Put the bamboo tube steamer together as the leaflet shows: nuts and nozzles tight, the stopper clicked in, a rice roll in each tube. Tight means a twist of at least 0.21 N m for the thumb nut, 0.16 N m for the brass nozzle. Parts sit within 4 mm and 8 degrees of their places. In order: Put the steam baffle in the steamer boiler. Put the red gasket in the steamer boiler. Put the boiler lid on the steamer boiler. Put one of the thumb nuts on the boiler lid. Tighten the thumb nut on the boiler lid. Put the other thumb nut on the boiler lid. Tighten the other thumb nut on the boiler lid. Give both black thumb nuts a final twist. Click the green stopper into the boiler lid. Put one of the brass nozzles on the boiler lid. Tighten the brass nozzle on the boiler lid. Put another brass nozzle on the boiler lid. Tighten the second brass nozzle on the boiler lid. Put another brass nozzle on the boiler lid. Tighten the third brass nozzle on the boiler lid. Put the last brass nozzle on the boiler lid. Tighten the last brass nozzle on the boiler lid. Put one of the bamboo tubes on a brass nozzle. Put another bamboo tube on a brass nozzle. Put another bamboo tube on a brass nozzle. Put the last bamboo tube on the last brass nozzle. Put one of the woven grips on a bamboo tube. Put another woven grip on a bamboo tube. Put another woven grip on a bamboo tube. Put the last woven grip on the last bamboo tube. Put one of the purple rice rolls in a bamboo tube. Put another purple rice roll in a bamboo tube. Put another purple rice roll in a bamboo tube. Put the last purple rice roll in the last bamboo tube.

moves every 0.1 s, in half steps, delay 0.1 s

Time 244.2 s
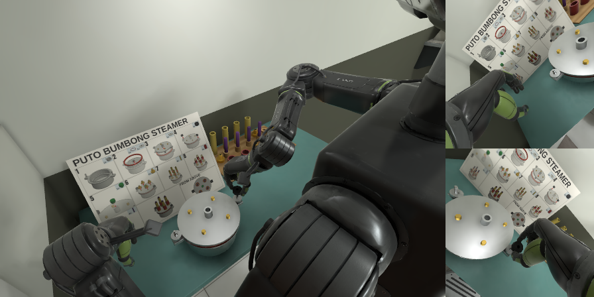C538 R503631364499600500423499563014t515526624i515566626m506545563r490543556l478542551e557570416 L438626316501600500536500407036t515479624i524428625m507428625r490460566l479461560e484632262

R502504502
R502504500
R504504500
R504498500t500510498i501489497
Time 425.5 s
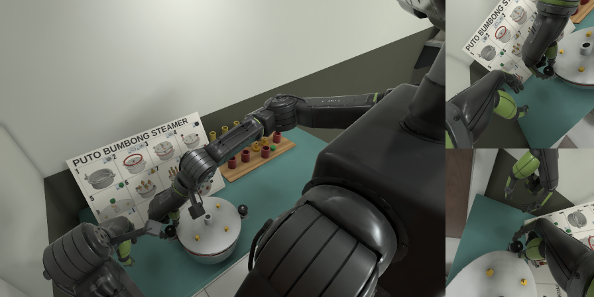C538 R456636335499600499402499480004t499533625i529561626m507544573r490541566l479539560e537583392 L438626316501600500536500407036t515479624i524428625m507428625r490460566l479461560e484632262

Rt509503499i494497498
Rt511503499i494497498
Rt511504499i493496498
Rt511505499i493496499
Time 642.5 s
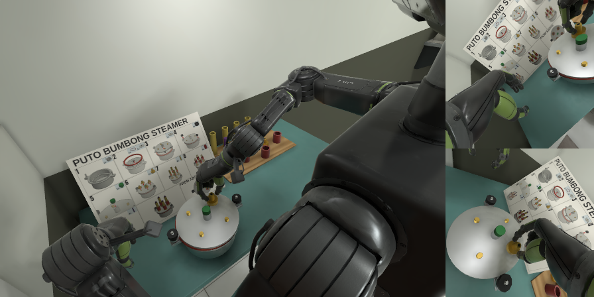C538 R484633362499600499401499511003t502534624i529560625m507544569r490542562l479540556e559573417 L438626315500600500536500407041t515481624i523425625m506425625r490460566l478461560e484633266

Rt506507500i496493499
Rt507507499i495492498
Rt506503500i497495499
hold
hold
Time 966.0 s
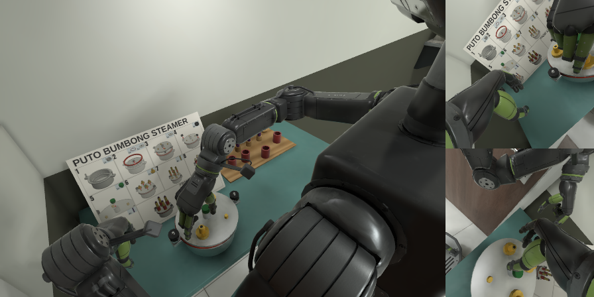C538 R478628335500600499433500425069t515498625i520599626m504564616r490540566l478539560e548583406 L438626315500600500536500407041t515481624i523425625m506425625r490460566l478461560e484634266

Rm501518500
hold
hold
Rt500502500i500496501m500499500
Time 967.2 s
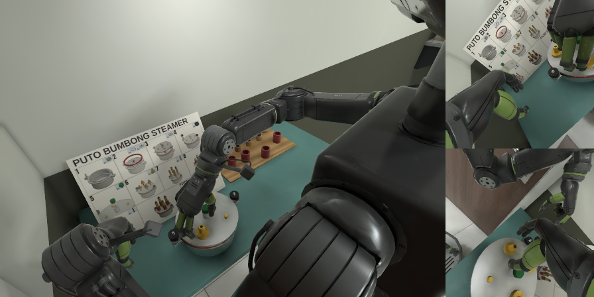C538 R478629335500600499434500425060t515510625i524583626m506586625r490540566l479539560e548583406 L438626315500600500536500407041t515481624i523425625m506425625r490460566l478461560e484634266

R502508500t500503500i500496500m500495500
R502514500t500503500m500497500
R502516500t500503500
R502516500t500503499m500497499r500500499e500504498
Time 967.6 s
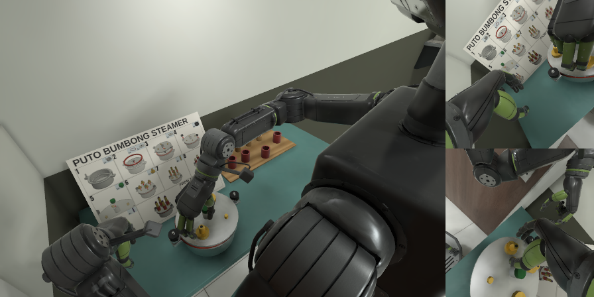C538 R478632335501600499434500425050t515514625i524578626m506579626r490540566l479539560e548585405 L438626315500600500536500407041t515481624i523425625m506425625r490460566l478461560e484634266

R504516500t500502500m500499500r500500499
R504514500r500500499
R504508500r500500501
R502502500
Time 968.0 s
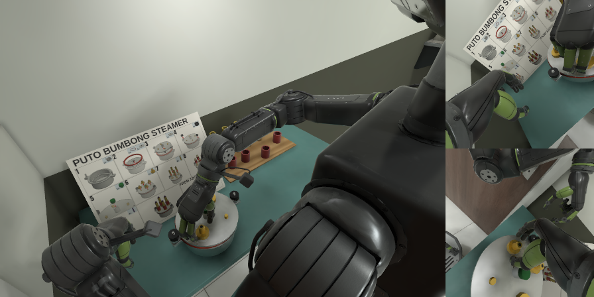C538 R478635335501600499434500425047t515516624i524578626m506577625r490540566l479539560e548586405 L438626315500600500536500407041t515481624i523425625m506425625r490460566l478461560e484634266

hold
hold
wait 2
R504502500
R506504498
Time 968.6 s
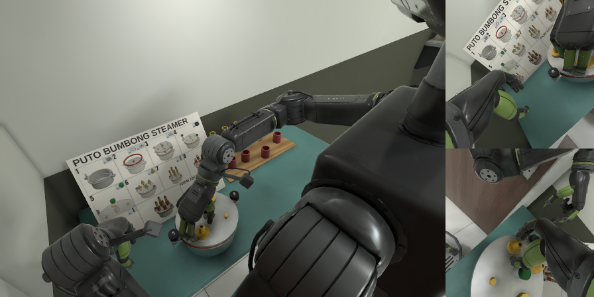C538 R478636335500600499434500425047t515516625i524578626m506578626r490540567l479539560e548586405 L438626315500600500536500407041t515481624i523425625m506425625r490460566l478461560e484634266

R506506498
R506504498
R504504500
hold
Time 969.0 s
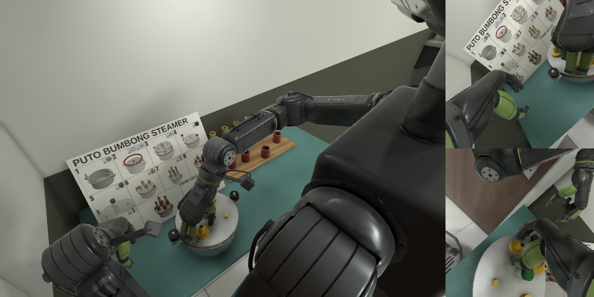C538 R478637335500600499434500425047t515516625i524578626m506578626r490540567l479539560e549587405 L438626315500600500536500407041t515481624i523425625m506425625r490460566l478461560e484634266

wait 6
R504500500
hold
hold
hold
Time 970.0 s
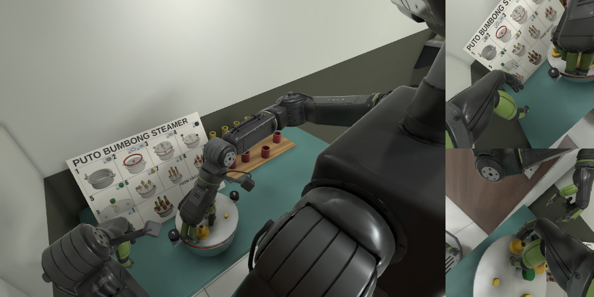C538 R478638335500600499434500425047t515516625i524578626m506578626r490540567l479539560e549588405 L438626315500600500536500407041t515481624i523425625m506425625r490460566l478461560e484634266

Rt500503500i500498500m500499500r500500499
Rt500507499i500496499m500496499r500500498l500501499
Rt500502500i500498500m500499500r500500499l500501500
Rt500507499i500496499m500496499r500500499l500500499
Rt500501500i500499500m500499500r500500501l500500501
Rt500507499i500496499m500496499r500500499l500500499
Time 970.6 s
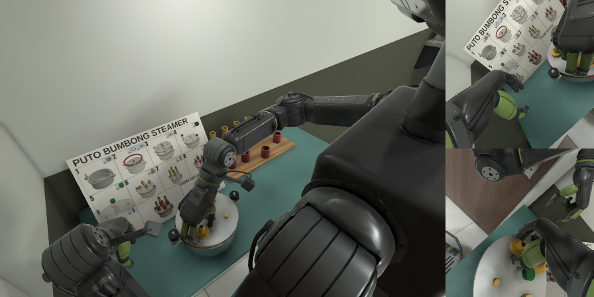C538 R478638335500600499434500425039t515520624i523574625m506575625r490540565l479539559e549588405 L438626315500600500536500407041t515481624i523425625m506425625r490460566l478461560e484634266

Rt500507500i500491500m500491500r500500501l500500501
R504498500500502500500t500507501i500489501m500489501
R504498500500504500500t500499501i500498501m500499501
R504500500500506500500t500505499i499501499m500501499r500500499l500500499
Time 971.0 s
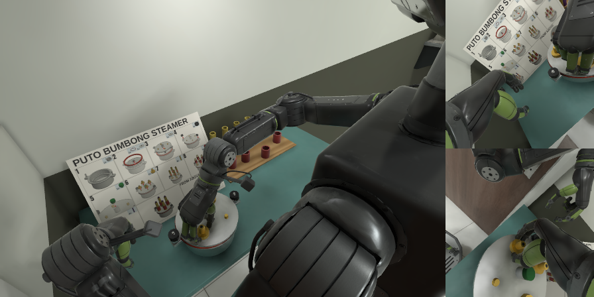C538 R478637335500600499434500425031t515524625i524569626m506569626r490540566l479539560e549588405 L438626315500600500536500407041t515481624i523425625m506425625r490460566l478461560e484634266

R504500502500510500500t501512496i499499498m500499497r500500497l500500497
R504500502500514500500t502515495i499497498m500496497l501500497
R502498500500518500500t502513497i499495499m500495498r500500497
R502498498500522500500t502511498i499493499m500493499r500500497l501501497
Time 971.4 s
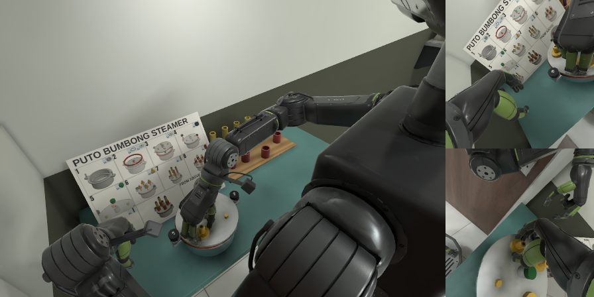C538 R479638335500600499428500430030t515526624i523570625m506571625r490540564l479539557e549588405 L438625315500600500536500407041t515481624i523425625m506425625r490460566l478461560e484634266

R502496498500526500500t501509499i500494499
R500498500500528500500t502511498r500500497
R502498502500526500500t503513497i499495499m499492498r500500497l500500498
R502498502500526502500t504514496l500500498
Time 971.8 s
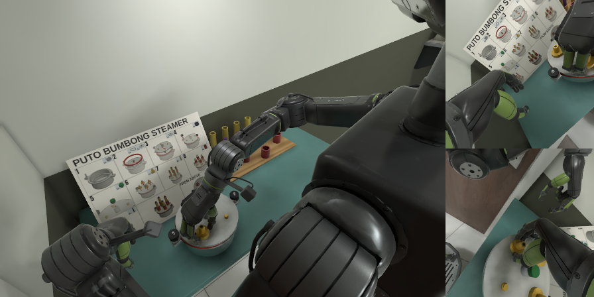C538 R479638334501600499417500444029t514525624i524568625m507571625r490540561l479540555e550589405 L438626315500600500536500407041t515481624i523425625m506425625r490460566l478461560e484634266

R502498502500528502500r500501497l500500498e496504496
R502498502500528500500m500491497l500501498
R502498502502524500500t505513497
R502498502502516500500
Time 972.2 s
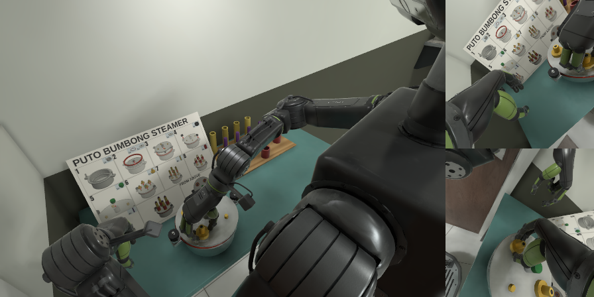C538 R479638334500600498408499461029t513526624i524569625m506571625r490541557l479540552e549590404 L438626315500600500536500407041t515481624i523425625m506425625r490460566l478461560e484634266

R502498502500512500500t506513497i498494498r499502499l500501499
R504498500500510500500
R504498498500508500500t505513497i499492498m499494498
R504498496500508500500
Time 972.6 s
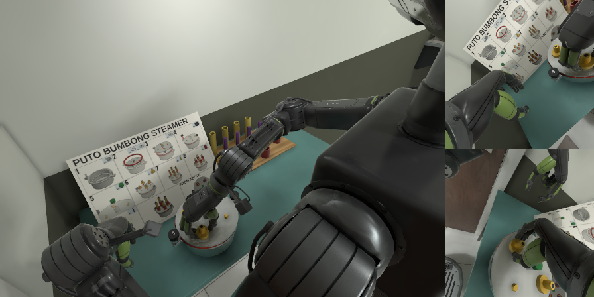C538 R478638335500600499404499471029t514526624i524570625m506569625r490542556l478542551e549591404 L438626315500600500536500407041t515481624i523425625m506425625r490460566l478461560e484634266

R504496498500514500500
R504496498500520500500
R504498498500522500500
R504498498500516500500t507513497
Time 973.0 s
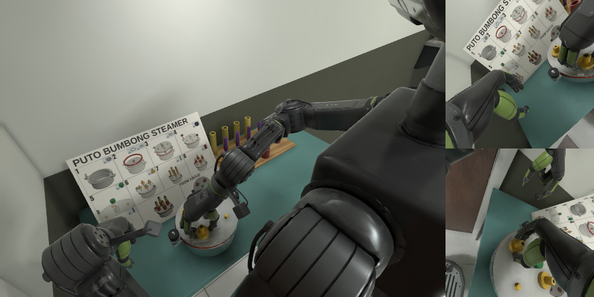C538 R478638335500600499402500480029t513526624i524570625m506569625r490543556l478542551e548592402 L438626315500600500536500407041t515481624i523425625m506425625r490460566l478461560e484634266

R504496498500512500500
R502496496500510500500t509513497
R502498496500510500500
R504498496500510500500
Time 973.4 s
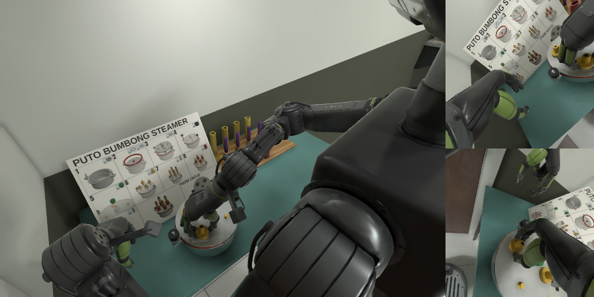C538 R478638335500600499400500490028t512526624i524570625m506569625r490543556l478542551e547594401 L438626315500600500536500407041t515481624i523425625m506425625r490460566l478461560e484634266

R504498496500510500500
R504498496500510500500t510514497i498492498
R504498496500508500500
R504498496498508500500
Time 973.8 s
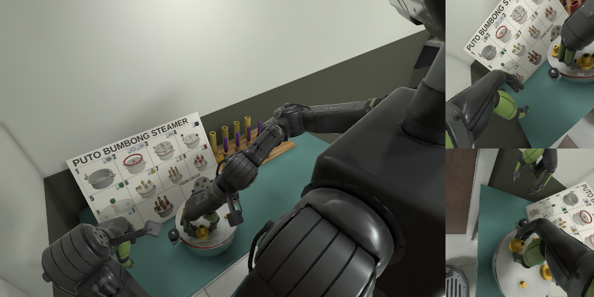C538 R478638335500600499400500497028t512526624i524570625m506569625r490543556l478542551e547594399 L438626315500600500536500407041t515481624i523425625m506425625r490460566l478461560e484634266

R504498496498510500500
R504498496500510500500
R502498500500500500500
hold
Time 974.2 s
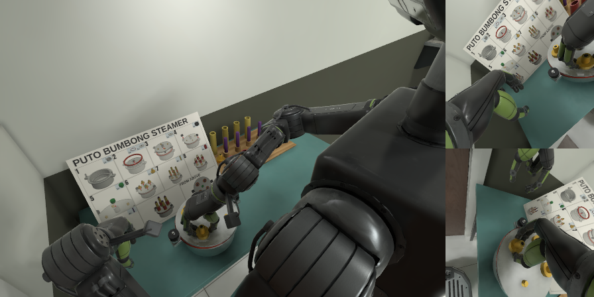C538 R478638335500600499400500503029t512526624i524570625m506569625r490543556l478542551e546595398 L438626315500600500536500407041t515481624i523425625m506425625r490460566l478461560e484634266

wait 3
R502498496t508512498i498493499m500496499
Rt504505499i499497499m500498499
Rt500499500i500501500m500501500
Rt500497500i500503500m500503500
Rt501496500i500505500m500505500
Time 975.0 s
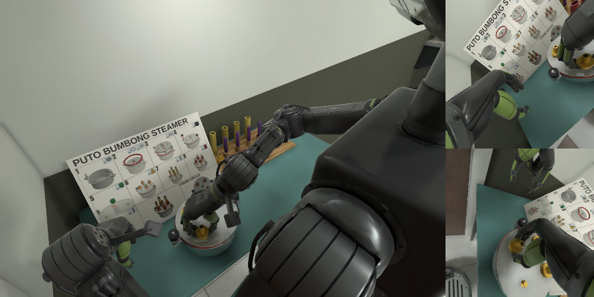C538 R478638335500600499400500501030t513524624i524570625m505569625r490543556l478542551e546595399 L438626315500600500536500407041t515481624i523425625m506425625r490460566l478461560e484634266

Rt502492500i500507500m500508500r500500503l500499503
Rt502493500i500504500m501506500r500499504
R502494500i500502500r501497505l501498506
R504486500t501499500r500498505l500499504
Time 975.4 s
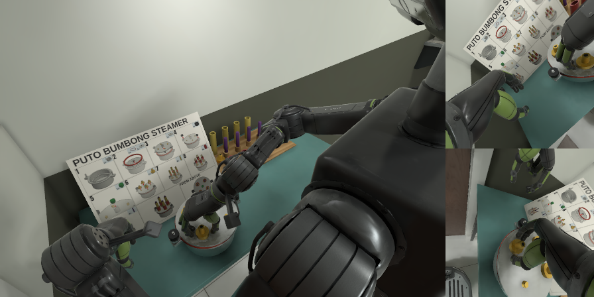C538 R478638335500600499400500502045t514517624i524577625m506577625r490542558l478541553e546595399 L438626315500600500536500407041t515481624i523425625m506425625r490460566l478461560e484634266

R504478500t501500500i500501500m500501500r500500504l500500503
R506470502r500501503l500500502
R508464506500498500500t500496500i500504500m500504500r500500502
R511464516r500500502
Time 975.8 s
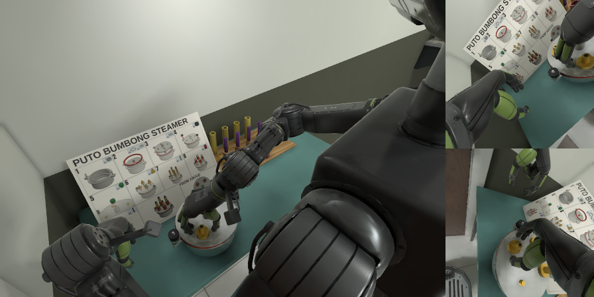C538 R478634335500600499400500502047t515516624i524577625m506578625r490541564l478540557e546593399 L438626315500600500536500407041t515481624i523425625m506425625r490460566l478461560e484634266

R513466525500498500500t500493500i500507500m500506500l500500501
R517472529500496500500r500500501
R517476531t500494500i500506500m500506500
R517476531502496502500l501499501
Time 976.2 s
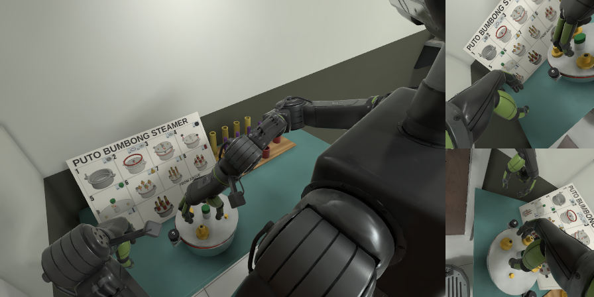C538 R481627339500600499400500499059t515510624i524584625m506584625r490541566l478540559e548590403 L438626315500600500536500407041t515481624i523425625m506425625r490460566l478461560e484634266

R517480525t500496500i500504500m500504500
R513484519500498500500
R509488514
hold
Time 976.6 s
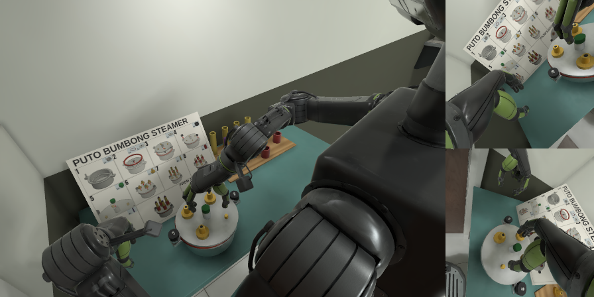C538 R484623345499600499400499497069t515505624i524589625m506588625r490540566l479539560e552588408 L438625315500600500536500407041t515481624i523425625m506425625r490460566l478461560e484634266

hold
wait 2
Rt500497501i498504501m499491498
Rt500491500i495510500m498471486
Rt500486499i494513499m499460467
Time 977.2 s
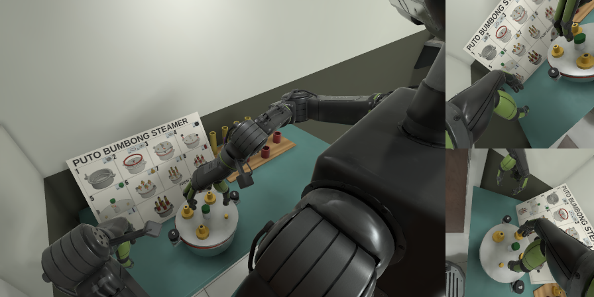C538 R484623346500600499400500497070t515504624i524590625m506587624r490540566l479539560e553588409 L438626315500600500536500407041t515481624i523425625m506425625r490460566l478461560e484634266

Rt501487498i494512498m501466456
Ri495507498m501483466
Rt500496499
Ri499500500m500499494
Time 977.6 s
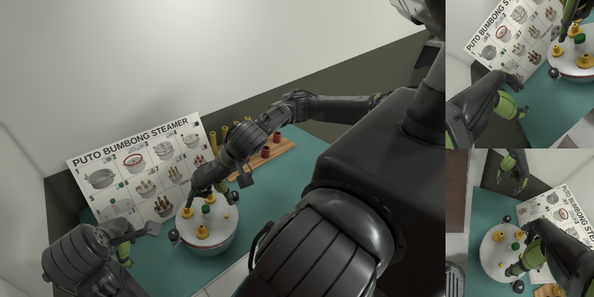C538 R484623346500600499400500497070t515489623i516605624m506544581r490540566l479539560e553588409 L438626315500600500536500407041t515481624i523425625m506425625r490460566l478461560e484634266

hold
hold
R509498520502500500500t500502501i500497501e511490514
R516496541504500500500t500507502i500495502
